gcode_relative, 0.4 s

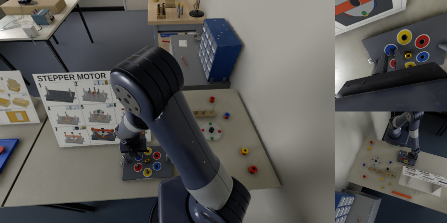R 298 277 54, -1 -1 -100, 0 -100 1, 21. Base. Head -3 53. Camera 15 151 758, 60 -4 -80, -6 -100 0

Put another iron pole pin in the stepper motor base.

G91 G1 X22.0 Y-27.0 Z51.7
